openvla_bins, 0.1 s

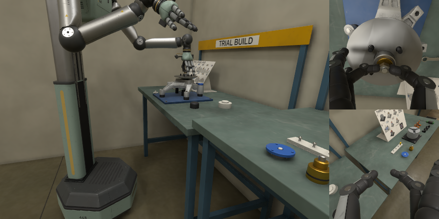R 101 -311 704, 73 64 -23, -48 24 -84, 25, tips 0 -22 145, 23 100 131, 0 21 147, -23 102 129. L 160 -275 1388, 0 96 27, -34 -26 91, 14, tips 0 18 128, 23 -78 145, 0 -14 130, -23 -77 145. Base. Camera 1088, 1 -96 -28

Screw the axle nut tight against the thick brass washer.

128 128 128 128 128 128 51 128 128 128 128 128 128 128 128 128 128 128 128 128 128 128 128 168 139 0 128 128 128 128 128 128 128 128 128 128 128 128 128 128 128
